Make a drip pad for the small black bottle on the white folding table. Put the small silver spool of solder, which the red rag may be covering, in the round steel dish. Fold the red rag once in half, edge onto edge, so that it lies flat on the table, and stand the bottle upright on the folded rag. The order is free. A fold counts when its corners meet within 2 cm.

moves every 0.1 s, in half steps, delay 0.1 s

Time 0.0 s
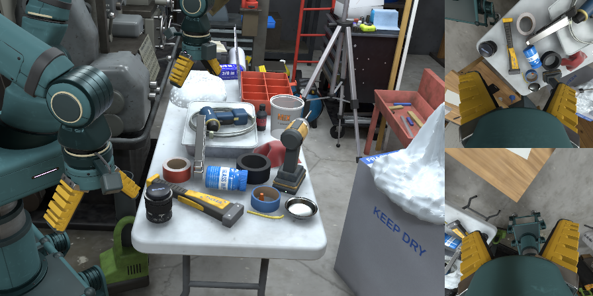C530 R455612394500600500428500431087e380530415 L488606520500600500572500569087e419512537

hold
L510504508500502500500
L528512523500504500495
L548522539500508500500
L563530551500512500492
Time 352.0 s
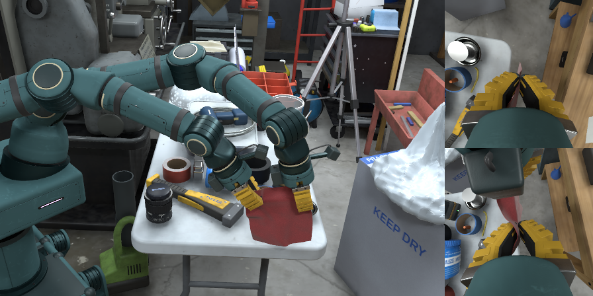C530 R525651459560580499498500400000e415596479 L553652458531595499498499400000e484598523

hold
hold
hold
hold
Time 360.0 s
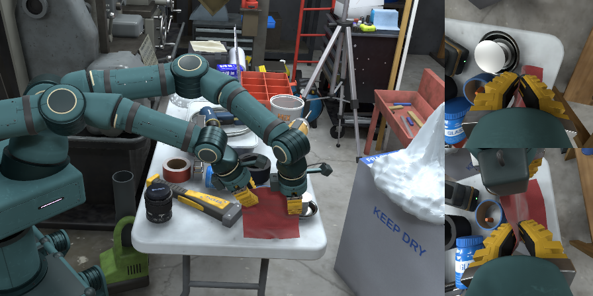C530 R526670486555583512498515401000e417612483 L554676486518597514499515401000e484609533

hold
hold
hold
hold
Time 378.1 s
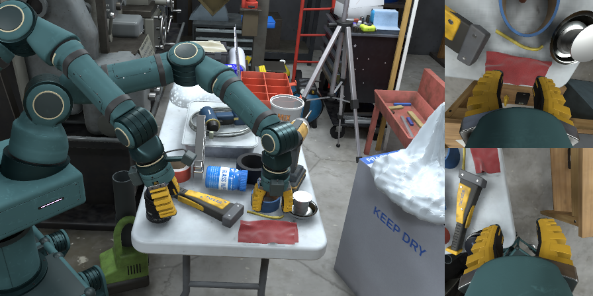C530 R478654457534594500499500400054e395570494 L539673482500600500600500499050e482602540

hold
R500496500 L502496499
R500484500e500484500 L502484499e500486500
R500468500e502468499 L500468500e500468500
R500454500e500458500 L498456501e498456501
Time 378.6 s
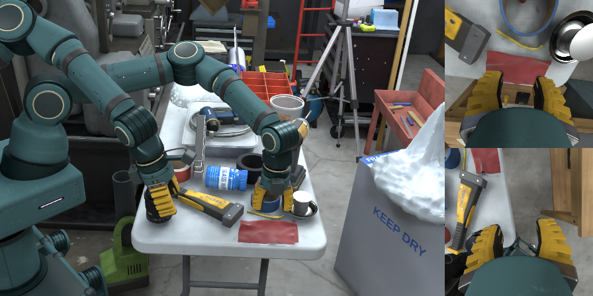C530 R478651457534594500499500400054e395566494 L539671481500600500600500499050e482599540

R500450500e498456501 L500450500e498454501
R500454500e498456501 L500452500e500454500
R500456500e500456500 L500454500e500456500
R500456500e500456500 L500458500e500456500
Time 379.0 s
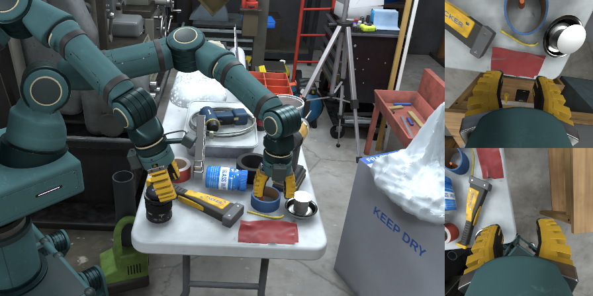C530 R478641457534594500499500400054e394557494 L539660482500600500600500499050e481589540

R500456500e500456500 L500458500e500456500
R500464500e502460499 L500462500e500460500
R500478500e504468500 L500476500e503470501
R500490500e503484501
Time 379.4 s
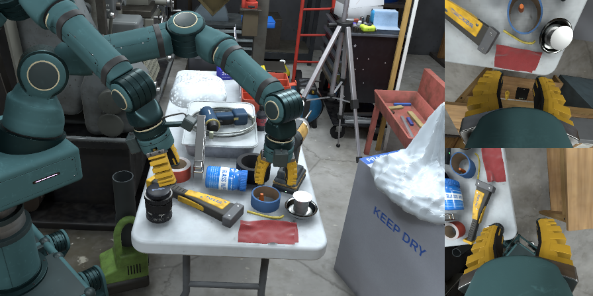C530 R478632457534594500499500400054e395548494 L539651482500600500600500499050e482580540

Re500496500
L500500500
hold
hold
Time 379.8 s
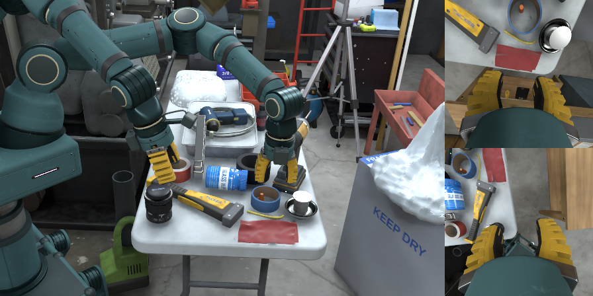C530 R478631457534594500499500400054e395547494 L539651482500600500600500499050e482580540

L493488520499494498500
L486476543501484497500
L479460566501476497500
L475454580499470498500e458446562
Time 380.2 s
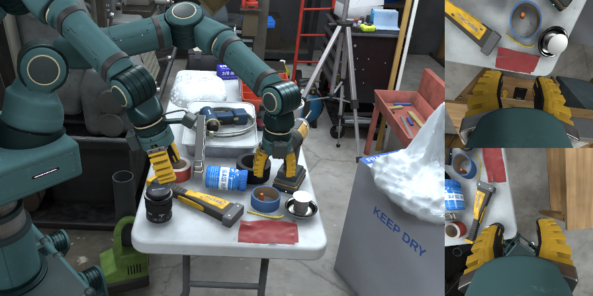C530 R478631457534594500499500400054e395547494 L537647488502600500600498507050e477573547

L476456589499468498500e451450566
L477460595499466498500e448452561
L484468595498464497500e448456554
L489478592497464495500e451464547
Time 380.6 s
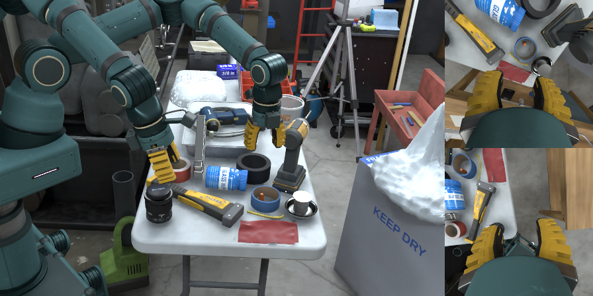C530 R478631457534594500499500400054e395548494 L532638508504600500595496532050e466562561

L497488590497464495500e457474542
L501496597497464495500e460482538
L502500594497464495500e462486534
L502502594496464493500e464490533
